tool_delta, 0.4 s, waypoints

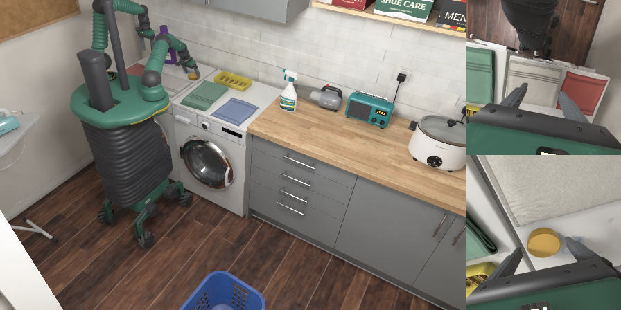R -288 1317 2434, 21 93 32, -84 0 54, 104. L -554 1067 2290, 0 100 0, -83 0 55, 76. Base. Camera 2205, 1 66 75, 100 -1 0

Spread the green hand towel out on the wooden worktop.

R548460434500510500469 L501500499500500500500 B500500500
